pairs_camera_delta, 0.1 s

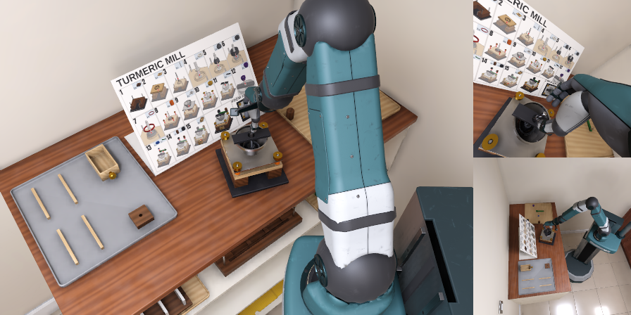R 40 -97 1140, -6 62 78, -14 -78 61, 40, tips 15 19 124, 24 74 125, 6 75 126. Base. Camera 1029, -1 -62 -78

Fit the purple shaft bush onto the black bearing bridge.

position x=+6 y=-11 z=-15 rotation rx=+0.4 ry=+0.4 rz=-1.6 grip=-1 thumb thumb_x=+0 thumb_y=+0 thumb_z=+0 index index_x=+0 index_y=+0 index_z=+0 middle middle_x=+0 middle_y=+0 middle_z=+0
